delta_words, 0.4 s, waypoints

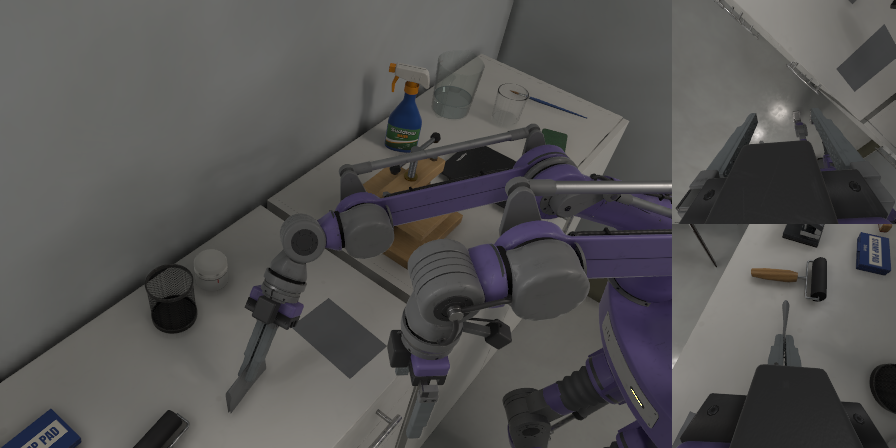R -71 898 553, -32 76 -56, -87 0 49, 2. L 155 737 425, 0 100 0, -9 0 100, 80. Camera 952, 6 70 71, 100 -8 0

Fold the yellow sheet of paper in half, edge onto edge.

R right 2 up 6 away 5 tipaway 4 ccw 3 tipleft 7 open 1 L right 0
